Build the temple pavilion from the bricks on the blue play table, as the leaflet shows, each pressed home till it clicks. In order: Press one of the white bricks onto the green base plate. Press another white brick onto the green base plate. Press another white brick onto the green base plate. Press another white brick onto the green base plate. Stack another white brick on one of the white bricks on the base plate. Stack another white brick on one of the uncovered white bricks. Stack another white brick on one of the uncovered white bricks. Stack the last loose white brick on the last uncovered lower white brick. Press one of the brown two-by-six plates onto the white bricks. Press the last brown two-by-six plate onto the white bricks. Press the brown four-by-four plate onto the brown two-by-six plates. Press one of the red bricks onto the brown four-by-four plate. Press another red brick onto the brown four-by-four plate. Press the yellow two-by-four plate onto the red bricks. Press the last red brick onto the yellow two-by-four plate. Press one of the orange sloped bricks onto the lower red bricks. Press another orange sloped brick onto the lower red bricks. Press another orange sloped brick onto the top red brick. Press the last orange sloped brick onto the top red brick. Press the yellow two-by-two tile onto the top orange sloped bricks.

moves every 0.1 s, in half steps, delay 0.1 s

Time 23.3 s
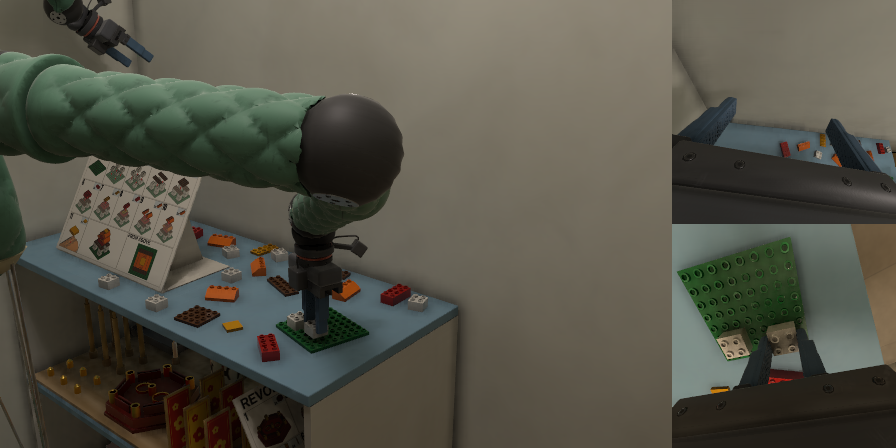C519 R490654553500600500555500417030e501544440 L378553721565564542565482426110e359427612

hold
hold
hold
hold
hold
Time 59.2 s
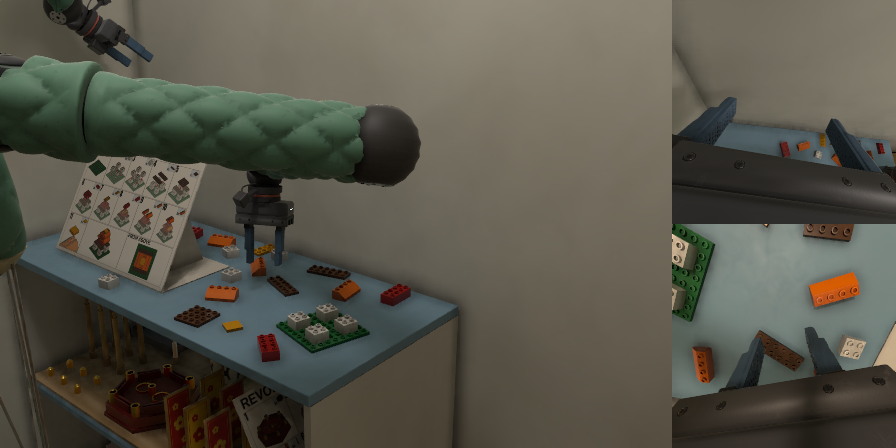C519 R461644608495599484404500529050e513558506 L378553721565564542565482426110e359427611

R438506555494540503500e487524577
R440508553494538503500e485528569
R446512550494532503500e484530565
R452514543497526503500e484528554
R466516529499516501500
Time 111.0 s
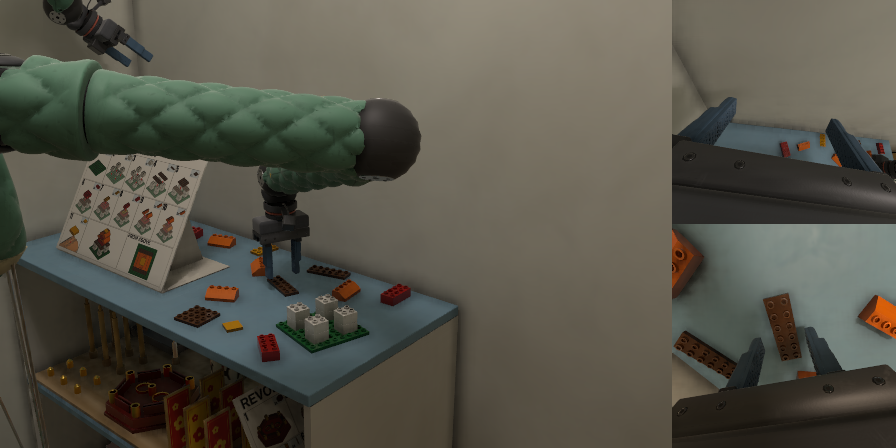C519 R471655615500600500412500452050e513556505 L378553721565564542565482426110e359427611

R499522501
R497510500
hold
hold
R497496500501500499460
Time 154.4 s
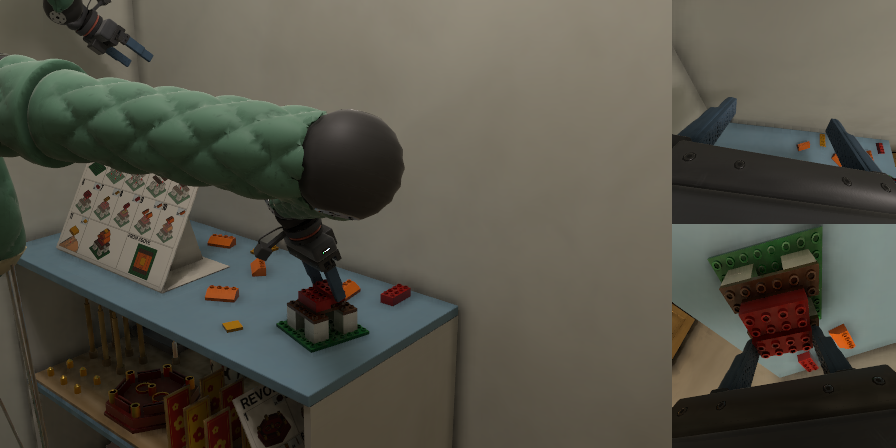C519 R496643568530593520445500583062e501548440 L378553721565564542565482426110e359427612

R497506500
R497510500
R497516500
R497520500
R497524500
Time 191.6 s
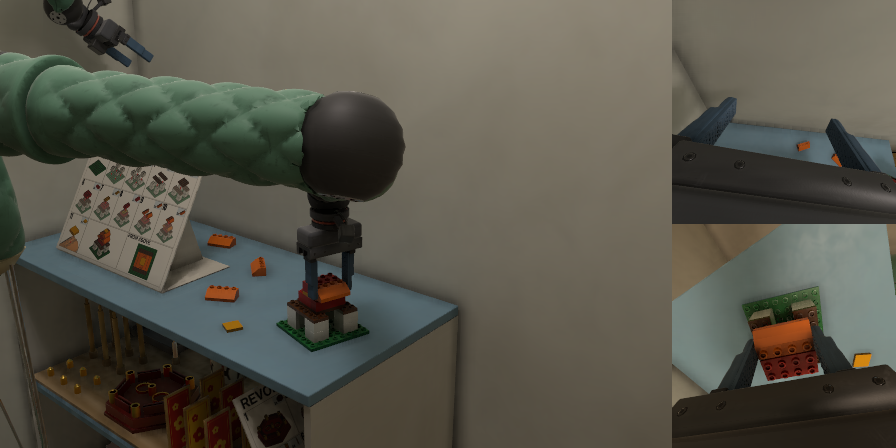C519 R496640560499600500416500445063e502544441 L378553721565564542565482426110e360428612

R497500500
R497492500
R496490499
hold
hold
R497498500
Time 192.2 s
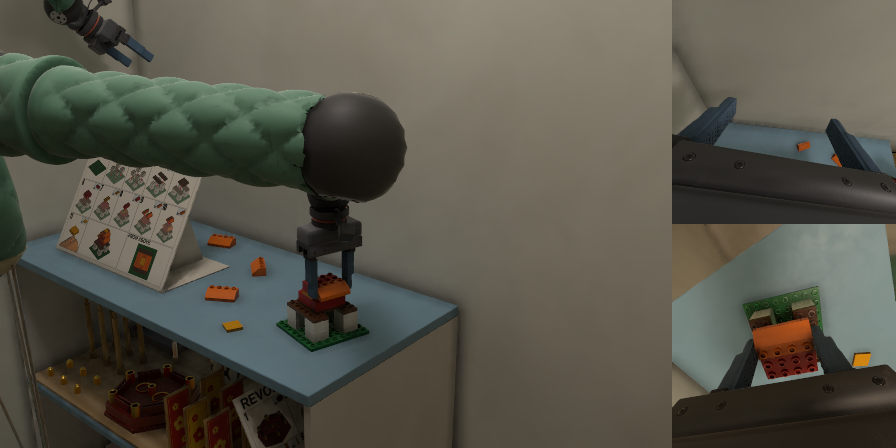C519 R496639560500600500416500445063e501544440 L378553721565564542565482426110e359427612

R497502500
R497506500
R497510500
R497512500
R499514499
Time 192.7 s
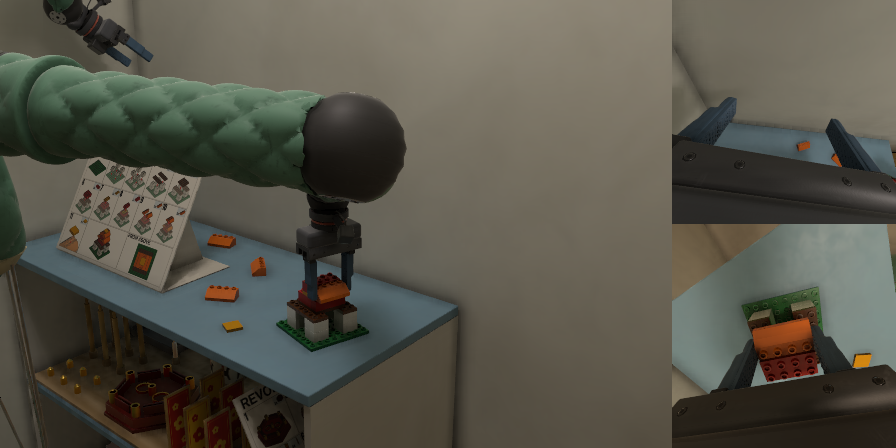C519 R496640560500600501416500445063e501544440 L378553721565564542565482426110e359427612

R499516499
hold
hold
R499506499
R499502499
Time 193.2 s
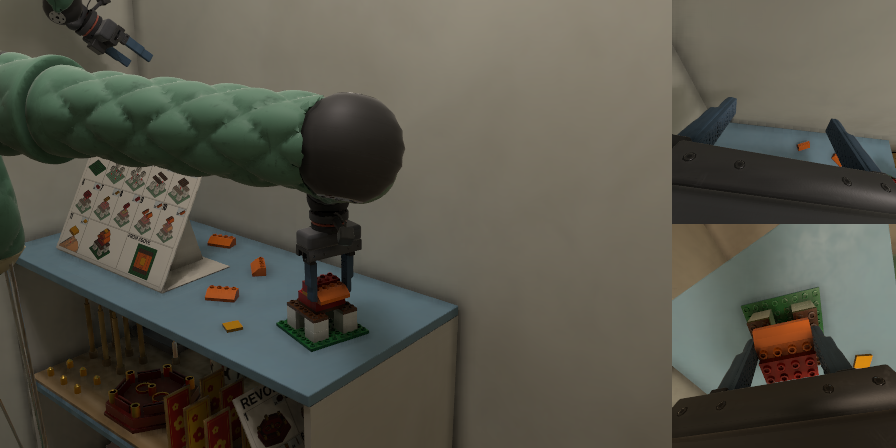C519 R496641560500600501416500445063e502544441 L378553721565564542565482426110e359428612

R499500499
hold
hold
R497500500499498499514
R497500500499498499511
R497500500500500500500
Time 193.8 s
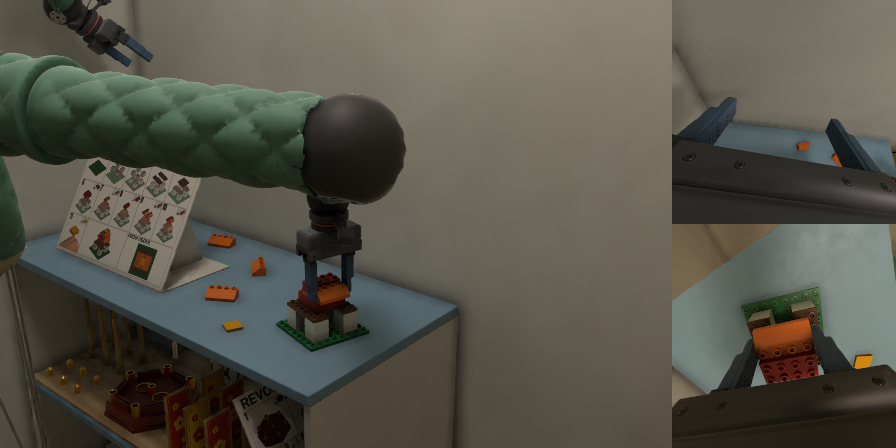C519 R496641560500600500417500445063e502544441 L378553721565564542565482426110e359427612

hold
R499488499
R497474500
R496452501500498500500e501484501
R494428506500496500500
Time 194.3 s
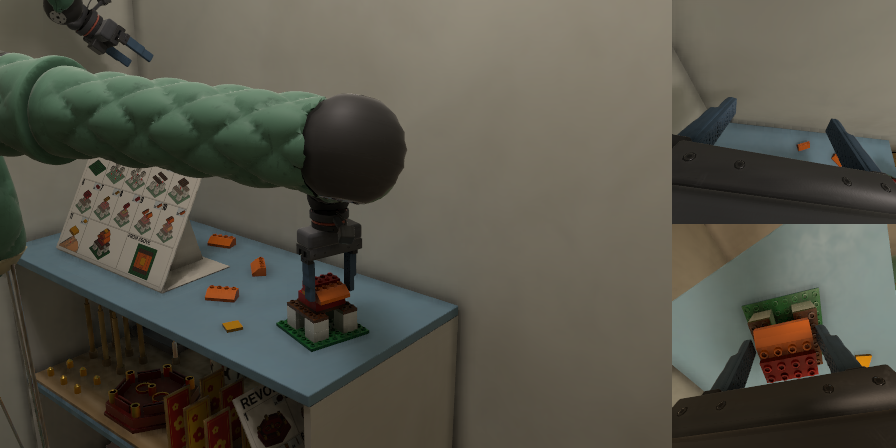C519 R496640560500600500417500445074e501544440 L378553721565564542565482426110e359427612

R488422521500490500508
R475436543500480500500
R463464567499470499500
R454492584499464499500e539490603
R450512594500460500500e541496615
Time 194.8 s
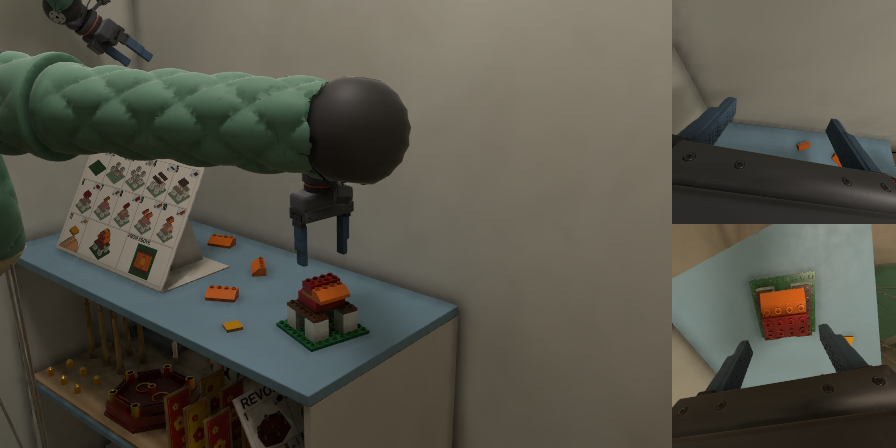C519 R492625568500600500425500434082e504540446 L378553721565564542565482426110e359427612

R449522595500460500500e536504624
R449528593500460500500e531510623
R449530590500460500500e524512621
R449528590501460501500e517514623
R450530591500462500500e513516624
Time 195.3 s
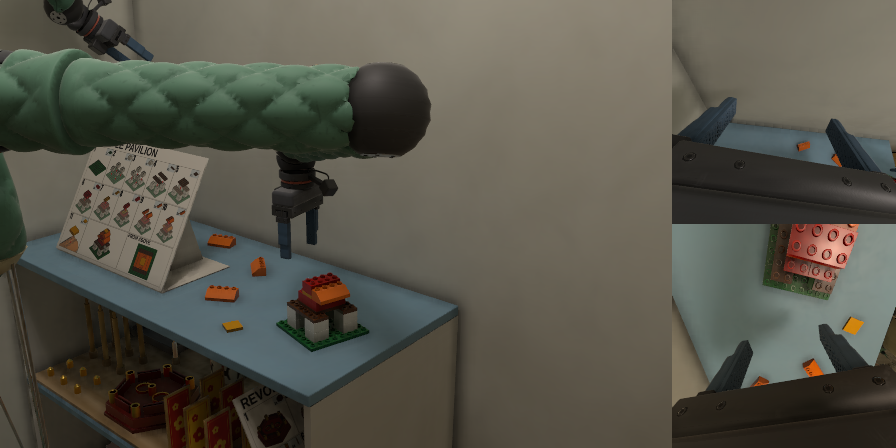C519 R480631592500600499452499412082e512540476 L378553721565564542565482426110e359427612

R449530593501462499500e507516624
R450530591501462499500e502520619
R450530591501460501500e496520619
R449530593501460501500
R452530587501462499500
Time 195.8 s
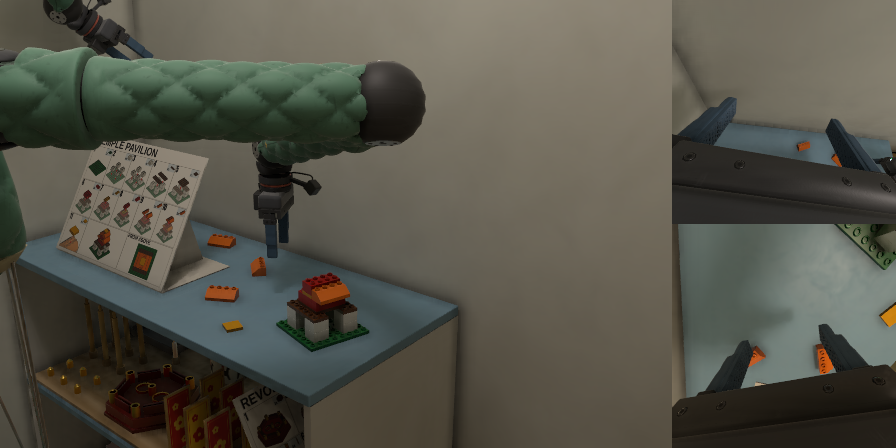C519 R468639615500600499485499401082e514543506 L378553721565564542565482426110e359427612

R453528585501464499500
R460528575501470499500
R467528560500478500500
R477524541500486500500e487516554
R485518524
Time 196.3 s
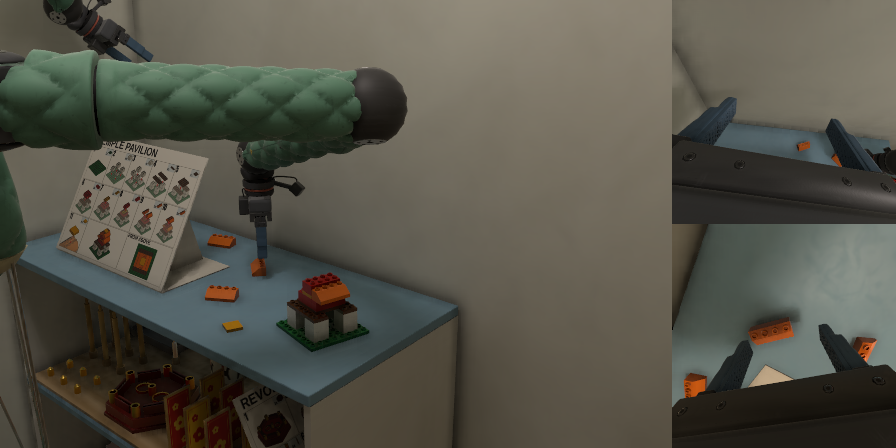C519 R458648635500600499514499401082e510549530 L378553721565564542565482426110e359427611

R490510513
hold
hold
hold
hold
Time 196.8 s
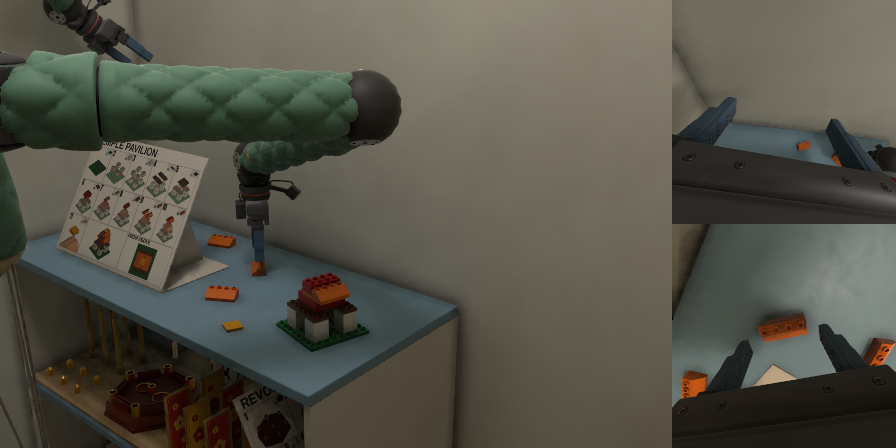C519 R456651639500600500516500401082e509550534 L378553721565564542565482426110e359427611

hold
R499498499
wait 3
R497510500
R497522500
R497534500
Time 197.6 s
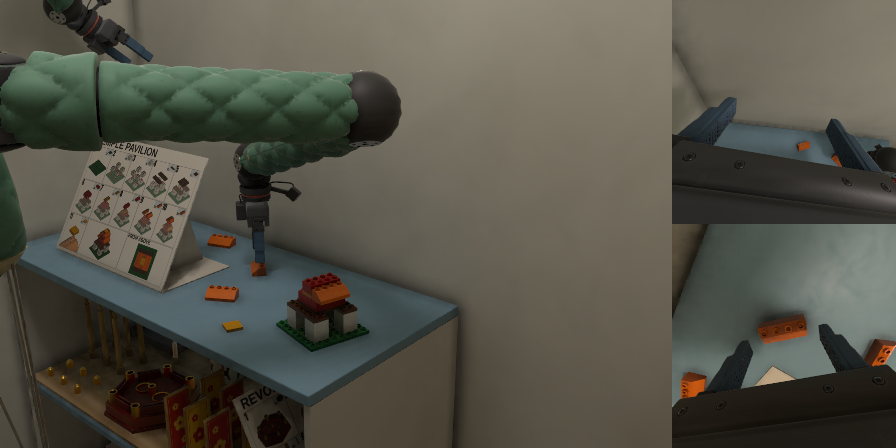C519 R456652639500600500516500401082e509550534 L378553721565564542565482426110e359427611

R500536500
R500530500
R499518501
R497508500
hold
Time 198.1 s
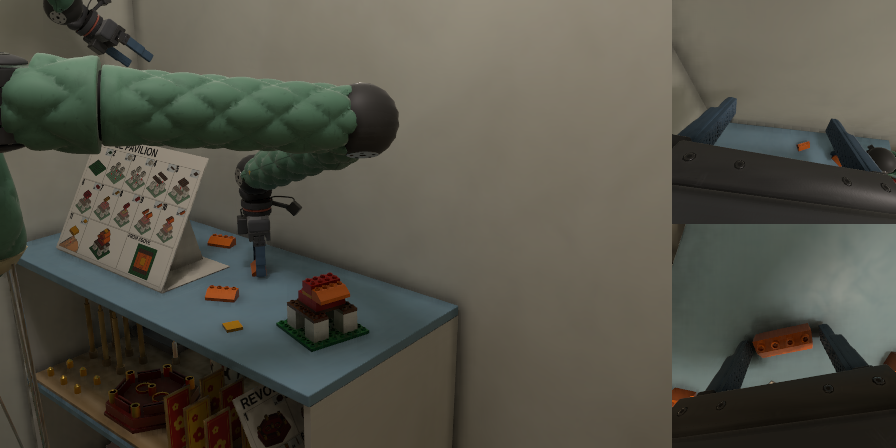C519 R456660639500600500516500401082e508555535 L378553721565564542565482426110e359427611

hold
R497496500501500499460
R497496500500500500460
R497498500500500500460
R499498499500500500460
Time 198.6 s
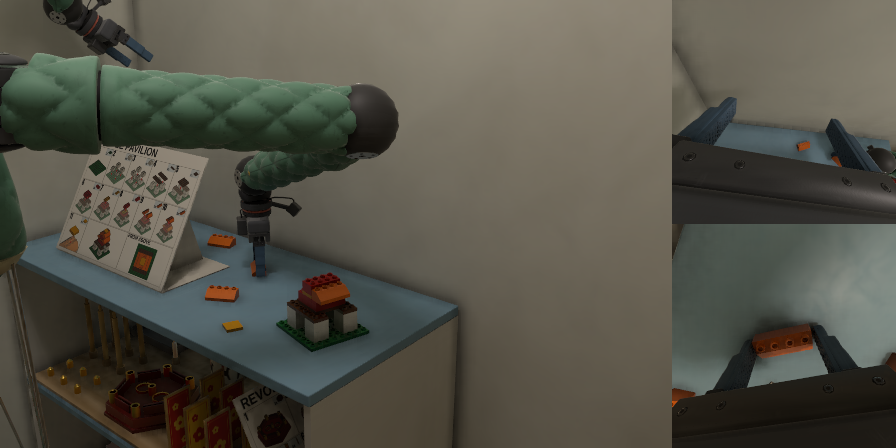C519 R456660639500600500516500401063e508555535 L378553721565564542565482426110e359427611

R499498499500500500490
R497498500500500500490
R497498500500500500490
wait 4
R500486494500502500500
R504472484500504500500
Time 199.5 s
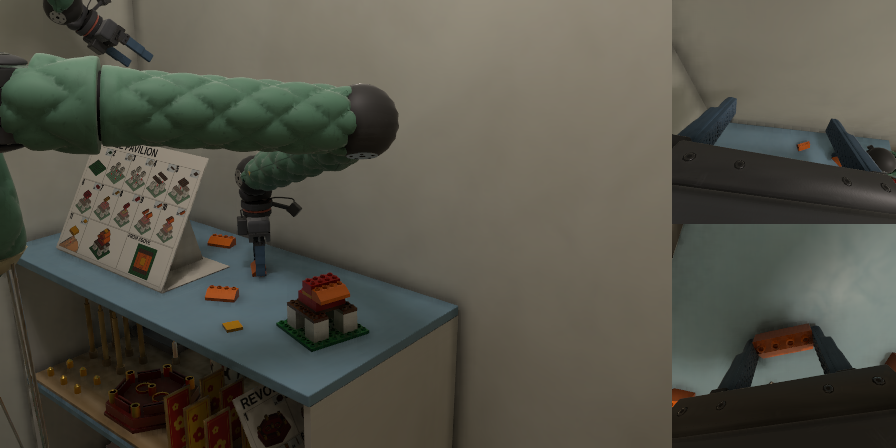C519 R456660639500600500516500401063e508555535 L378553721565564542565482426110e359427611

R515458464501514499500
R523452445500524500500e516476443
R530450432500532500500e517476428
R533450426500538500500e516476421
R534454425500540500500
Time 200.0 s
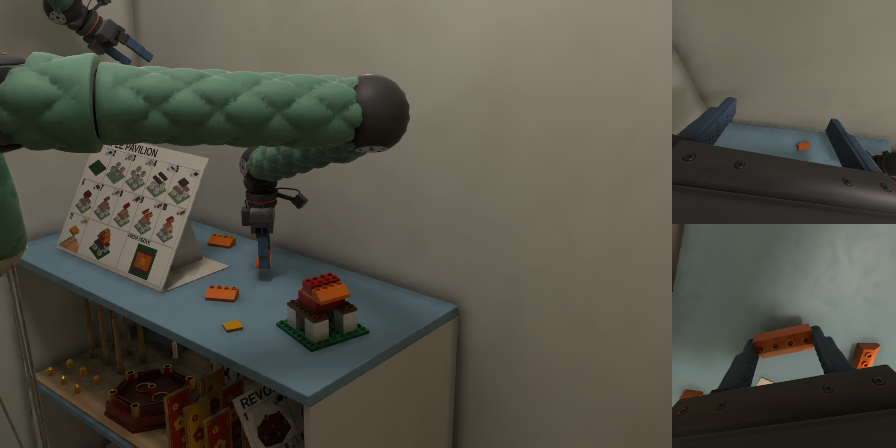C519 R461651629500600500501500400063e511550523 L378553721565564542565482426110e359427611

R534454425499538499500
R533454426497538500500
R534454425499538501500
R534456425500538500500
R533454423500538500500e497482408
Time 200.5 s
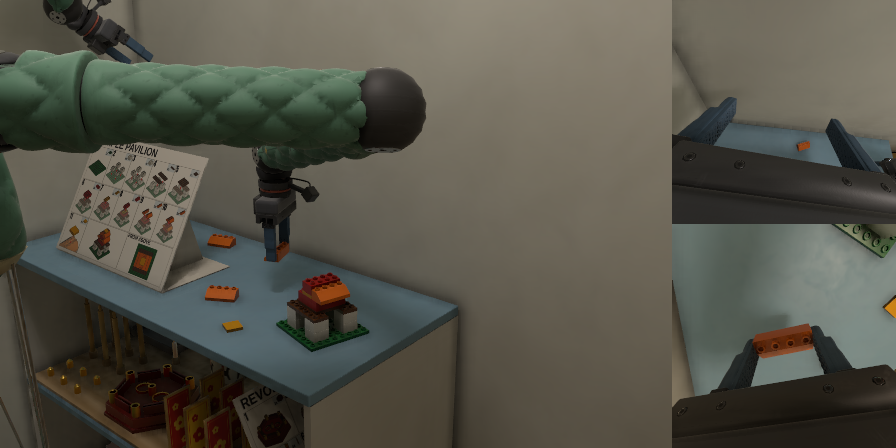C519 R470640609500600500467500406063e514544498 L378553721565564542565482426110e359427611

R533454423499538499500e495478414
R534454425499538499500
R534458425500538500500
R534460422499538501500
R534472422499536501500
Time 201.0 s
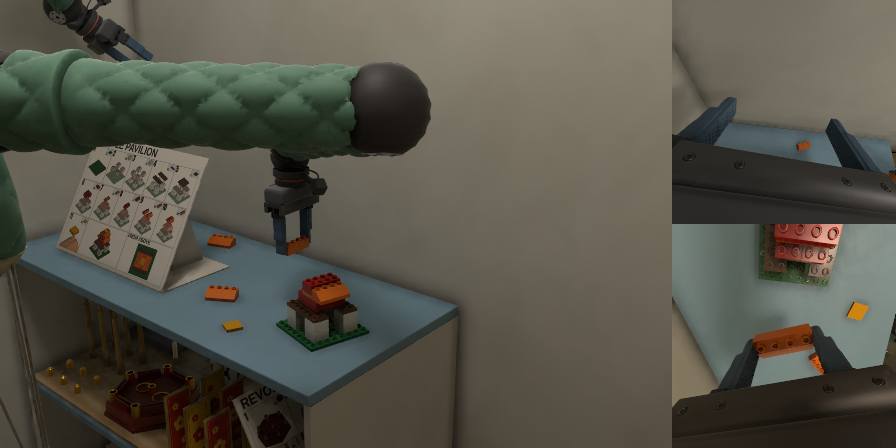C519 R480629590500600501437501422063e512540472 L378553721565564542565482426110e359427612

R534488425499536499500
R526518439499530499500e484510445
R516544460500522500500e491512472
R507554482500512500500
R501548493
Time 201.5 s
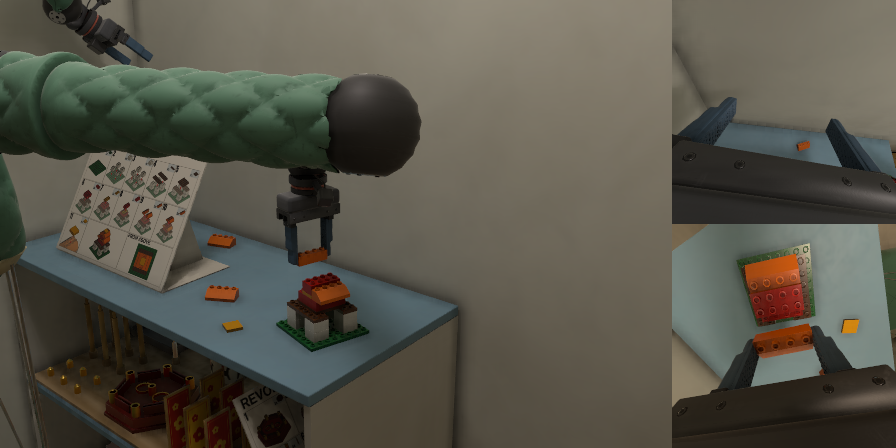C519 R487630573500600500418500443063e507541453 L378553721565564542565482426110e359427612

R497536500
R497522500
R497508500
hold
hold
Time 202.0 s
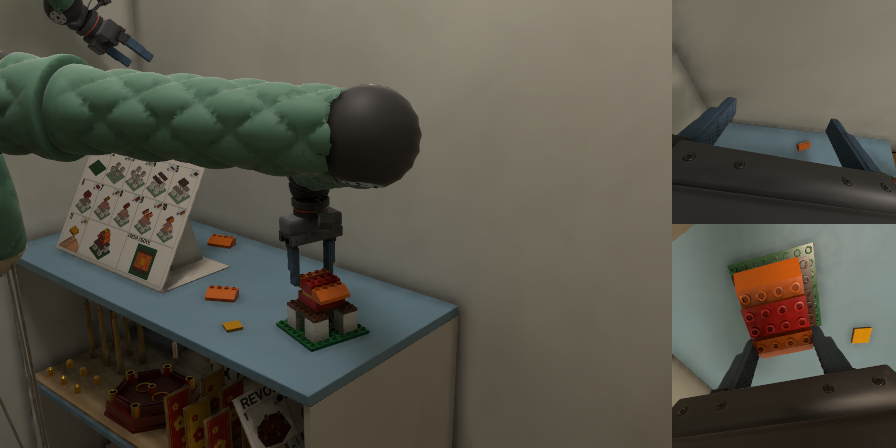C519 R488639572500600500417500444063e507544454 L378553721565564542565482426110e359427612

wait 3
R497496500
hold
hold
R499496499
R500496497
R500498497
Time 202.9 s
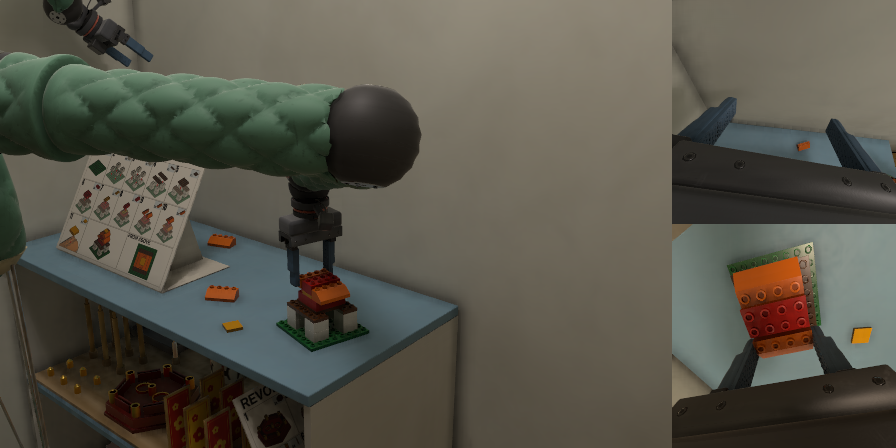C519 R488639572500600500417500444063e507544454 L378553721565564542565482426110e359427612

R500498497
hold
R499500499
R497502500
R497506500
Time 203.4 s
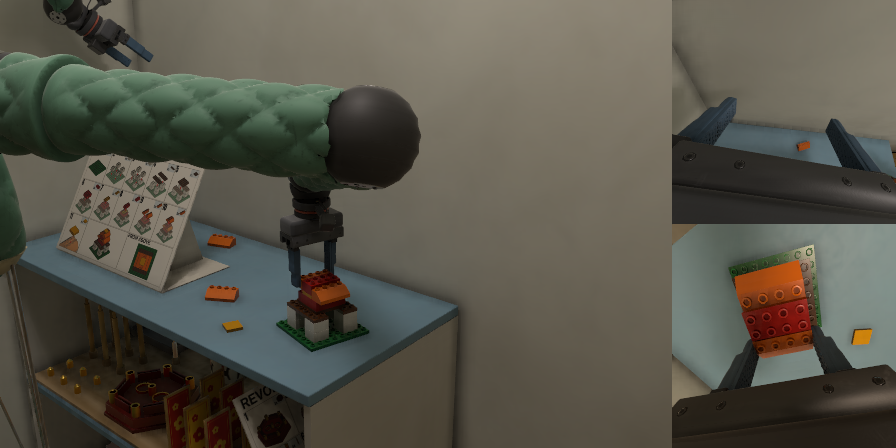C519 R488639572500600500417500444063e507544453 L378553721565564542565482426110e359427612

R497508500
R497512500
R497514500
R497514500
R497512500
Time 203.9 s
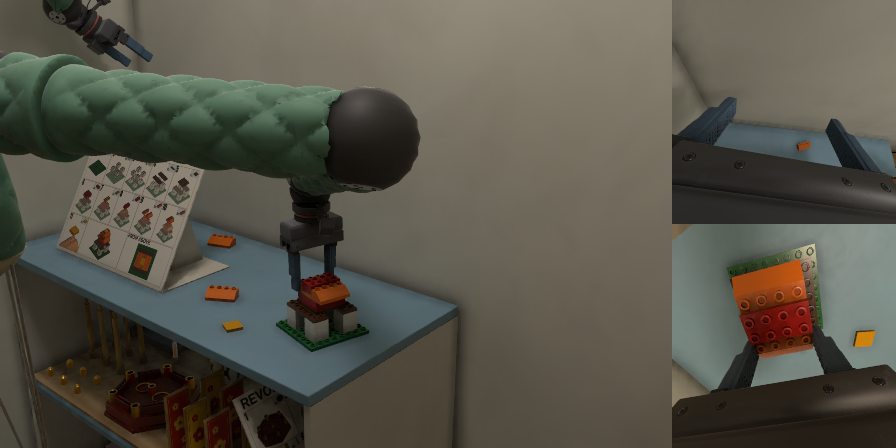C519 R488641572500600500417500444063e507545454 L378553721565564542565482426110e359427612

hold
R499506499
R499502499
R497500500
hold
R497500500
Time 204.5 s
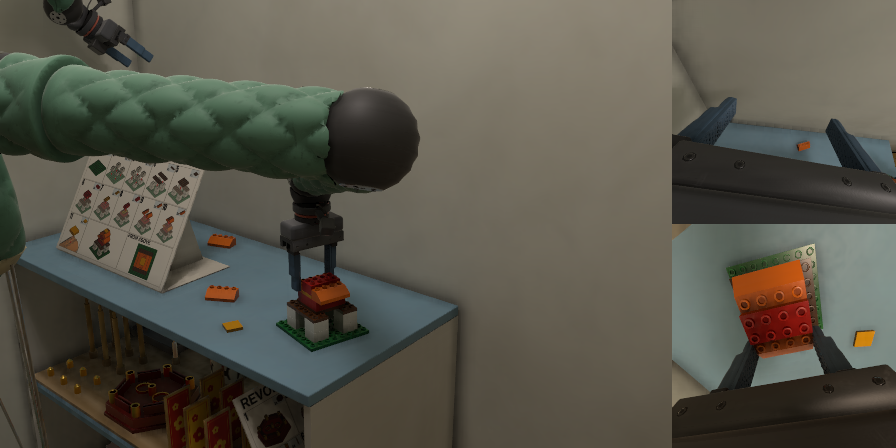C519 R488641572500600500417500444063e507545454 L378553721565564542565482426110e359428612

hold
R497500500500500500514
R497500500500500500511
hold
hold
R497494500
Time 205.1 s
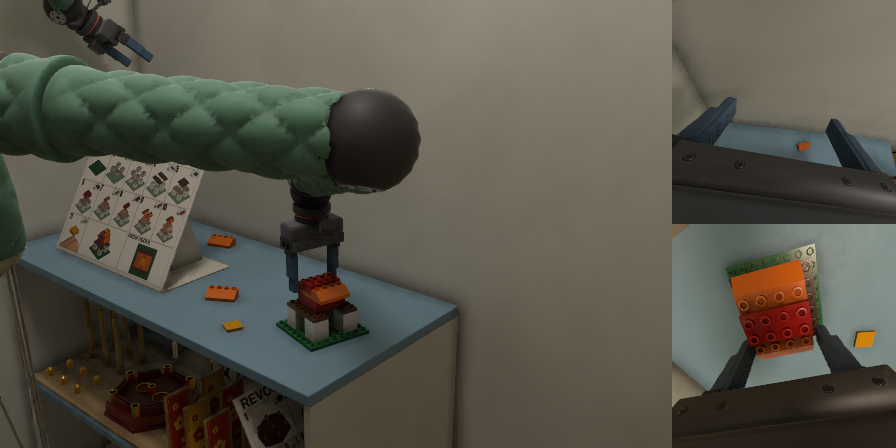C519 R488641572500600500417500444074e507545454 L378553721565564542565482426110e359427612

R497480500
R496462499e500488500
R493436502501504499500e500476497
R486424506500510500508
R465436522500520500500
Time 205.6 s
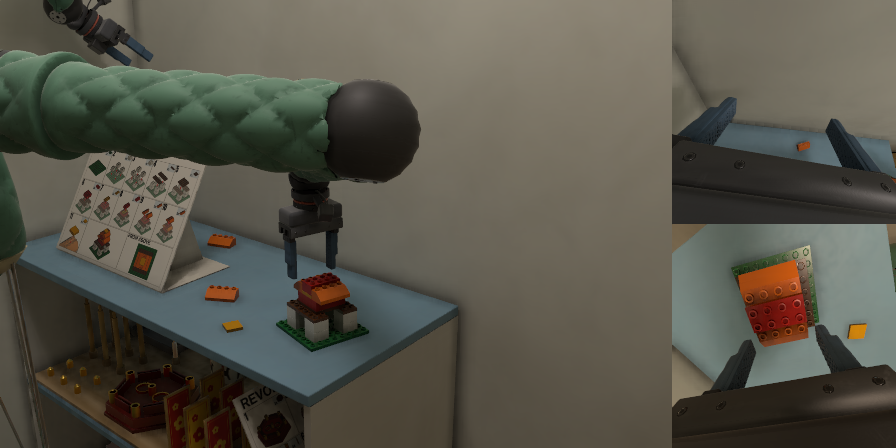C519 R488633572500600501416501446074e506542453 L378553721565564542565482426110e359427612

R441460538500528500500
R421498549499534499500
R412524556500538500500e525516597
R407540558500542500500e524522607
R409546556500542500500e521528607
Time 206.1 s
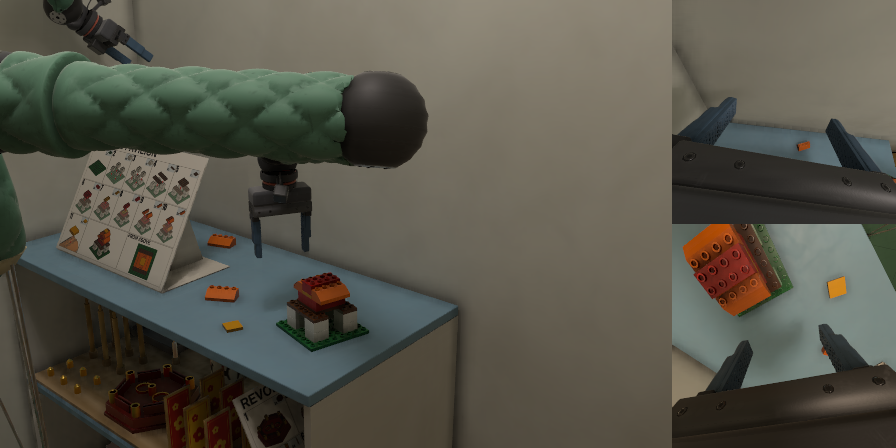C519 R474628581501600500405501467082e510541465 L378553721565564542565482426110e359427612

R410548555500540500500e514538614
R412548554500540500500e510542610
R414546551500540500500e504544607
R423544548500536500500e500544598
R433542541501530501500e495544582
